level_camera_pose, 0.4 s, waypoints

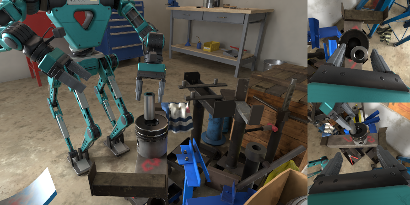R -222 232 611, 73 67 9, 12 0 -99, 94. L -16 318 666, -10 87 -48, -98 0 21, 70. Camera 1000, 0 45 89, 100 0 0
R444558403573567509512500401094 L496580417490587452402500521070

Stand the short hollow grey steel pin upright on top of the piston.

L499561431488582444402500521070
